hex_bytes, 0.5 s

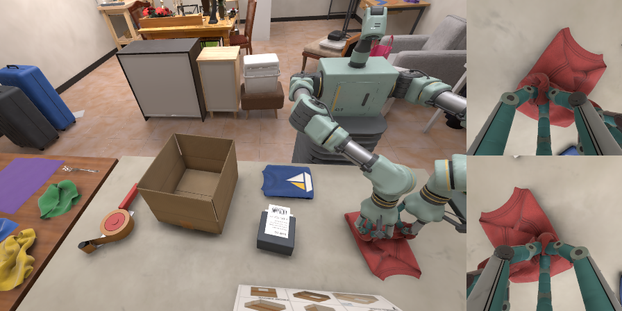R 397 684 301, 7 99 -13, -53 15 84, 4, tips 0 -11 144, 7 4 143, -9 6 143. L 511 682 306, -6 99 -13, -47 -14 -87, 4, tips 0 7 146, 8 -7 146, -10 -6 144. Base. Camera 1561, -5 71 70, 100 7 0

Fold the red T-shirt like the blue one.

84779890E82481A7FCE4680080080080080080080080080085286D90F7DC809807CED800800800800800800800800800800800800
